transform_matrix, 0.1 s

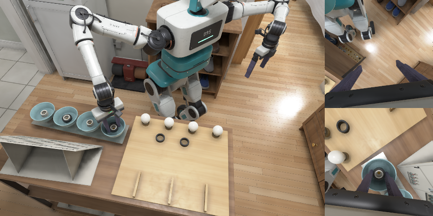R 143 -554 75, -1 0 -100, -2 -100 0, 44. L 344 250 163, 0 0 -100, 0 100 0, 128. Base. Camera 695 -714 935, -46 39 -79, 61 79 3
right matrix: 1.000 -0.017 -0.007 0.143 -0.017 -1.000 0.002 -0.554 -0.007 -0.002 -1.000 0.075; gripper: 0.044
left matrix: -1.000 -0.001 0.001 0.344 -0.001 1.000 -0.001 0.250 -0.001 -0.001 -1.000 0.163; gripper: 0.128
base: 0.000 0.000 0.000

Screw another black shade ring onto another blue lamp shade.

right matrix: 0.879 -0.476 0.002 0.146 -0.476 -0.879 0.000 -0.555 0.002 -0.001 -1.000 0.074; gripper: 0.034
left matrix: -1.000 -0.001 0.000 0.344 -0.001 1.000 -0.001 0.250 0.000 -0.001 -1.000 0.163
